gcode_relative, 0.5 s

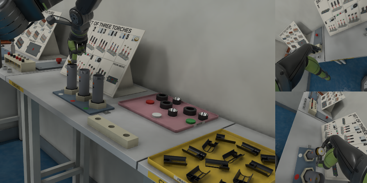R 449 -111 131, -1 0 -100, 71 71 0, 17, tips 17 24 107, 17 68 108, 6 45 63, -10 43 56, -22 42 51. L 391 216 181, 0 -1 -100, -100 0 0, 96, tips 15 12 123, 21 -106 124, 4 -106 125, -13 -107 122, -28 -104 102. Base. Camera -523 -882 422, 85 42 -31, 46 -88 7

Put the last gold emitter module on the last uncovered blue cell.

T1 G91 G1 X0.8 Y2.4 Z-4.8 A0.2 B0.7 C0.0 S1.9
T1 M100 (ring) 0.1 -1.2 1.2
